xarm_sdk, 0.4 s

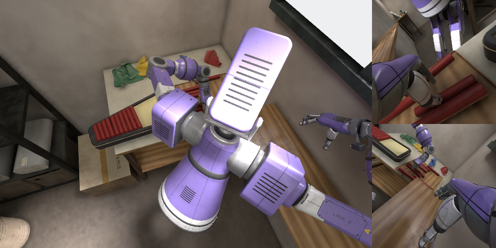R 331 -270 372, 0 0 -100, 47 88 0, 96, tips 15 -12 123, 21 106 124, 4 106 125, -13 107 122. L 386 258 60, 0 1 -100, 63 78 0, 18, tips 15 -24 124, 15 -70 126, 6 -44 74, -10 -40 66. Base. Camera -229 -63 1006, 41 30 -86, 60 -80 0
right.set_servo_cartesian([330.6, -270.3, 372.4, -179.9, -0.2, 152.2])
right.set_gripper_position(850)
right.move_thumb(15.0, -12.0, 123.1)
right.move_index(21.1, 105.7, 124.2)
right.move_middle(4.0, 106.2, 125.3)
right.move_ring(-12.5, 106.7, 121.6)
left.set_servo_cartesian([386.4, 258.3, 60.1, 179.8, -0.3, 141.1])
left.set_gripper_position(156)
left.move_thumb(14.7, -24.2, 123.9)
left.move_index(15.1, -70.0, 125.6)
left.move_middle(6.4, -43.6, 74.2)
left.move_ring(-9.9, -39.8, 65.5)
base.move(0.0, 0.0, 0.0)

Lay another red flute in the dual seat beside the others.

right.set_servo_cartesian([330.6, -270.4, 372.4, -179.9, -0.2, 152.2])
left.set_servo_cartesian([386.6, 257.9, 57.2, 179.7, 0.0, 141.2])
left.set_gripper_position(159)
left.move_thumb(14.9, -24.6, 124.0)
left.move_index(15.0, -69.3, 125.5)
left.move_middle(6.3, -43.7, 74.5)
left.move_ring(-9.9, -39.8, 65.6)
base.move(-0.3, 0.0, 0.0)
